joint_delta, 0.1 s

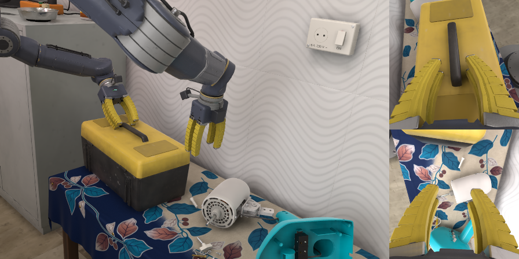R joints 44 32 -67 69 83 -77 -41, 616 -244 245, 6 16 -99, 99 8 7, 60. L joints 20 13 -16 57 95 -85 109, 554 120 200, 6 -76 -64, -100 -8 0, 47. Camera -18 -1025 695, 57 74 -37, 81 -58 8

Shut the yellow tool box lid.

R500500500500500500500499 L495502494529498496527512
